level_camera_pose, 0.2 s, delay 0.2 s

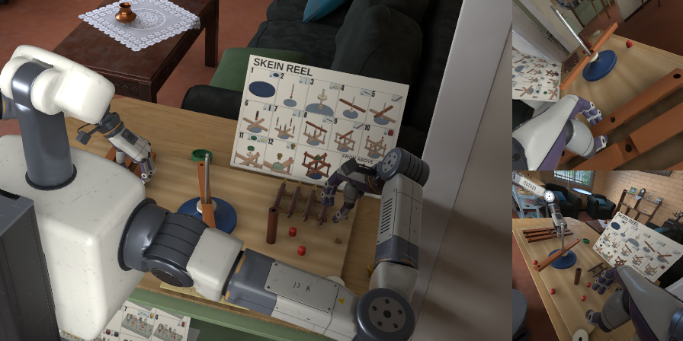R 217 997 1090, -34 94 -8, -25 0 97, 36, tips 15 21 124, 24 72 125, 7 72 125, -10 40 66, -21 39 59. L -247 1183 1377, 0 100 0, -97 0 26, 20, tips 15 -29 124, 23 -65 125, 6 -64 125, -10 -40 60, -21 -39 54. Base. Camera 1928, 4 64 77, 100 -6 0
R554749522466594492475500597036t500500500i500500500m500500500r500500500l500500500 L438796594500600500403500526020t500500500i500500500m500500500r500500500l500500500 B500500500

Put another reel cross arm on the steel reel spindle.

L443788597499600500406499533005t503471489i498515495m499516493r500499498l500499497
